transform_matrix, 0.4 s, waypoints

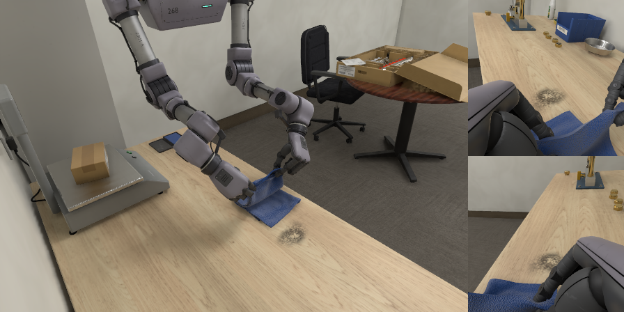R 517 -62 98, -17 61 -78, 99 10 -14, 2, tips 16 29 124, 20 47 124, 5 45 63, -12 43 56, -28 40 50. L 491 55 92, -13 -64 -75, -99 3 14, 2, tips 15 -28 124, 20 -46 124, 5 -45 63, -12 -43 56, -28 -40 51. Base. Camera 1152 -436 649, -77 39 -51, 49 87 -7
right matrix: 0.009 0.986 -0.168 0.517 0.789 0.097 0.607 -0.062 0.614 -0.138 -0.777 0.098; gripper: 0.002; thumb: 0.016 0.029 0.124; index: 0.020 0.047 0.124; middle: 0.005 0.045 0.063; ring: -0.012 0.043 0.056; little: -0.028 0.040 0.050
left matrix: 0.068 -0.990 -0.126 0.491 -0.764 0.030 -0.645 0.055 0.642 0.140 -0.754 0.092; gripper: 0.002; thumb: 0.015 -0.028 0.124; index: 0.020 -0.046 0.124; middle: 0.005 -0.045 0.063; ring: -0.012 -0.043 0.056; little: -0.028 -0.040 0.051
base: 0.000 0.000 0.000

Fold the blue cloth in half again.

right matrix: 0.002 0.985 -0.172 0.511 0.785 0.105 0.610 -0.062 0.619 -0.137 -0.773 0.104; gripper: 0.000; thumb: 0.016 0.040 0.121; index: 0.020 0.037 0.120; ring: -0.012 0.042 0.056; little: -0.027 0.040 0.051
left matrix: 0.063 -0.990 -0.130 0.483 -0.761 0.037 -0.648 0.055 0.646 0.140 -0.751 0.097; gripper: 0.000; thumb: 0.016 -0.041 0.121; index: 0.019 -0.035 0.119; middle: 0.005 -0.044 0.063; ring: -0.012 -0.042 0.056; little: -0.027 -0.040 0.051
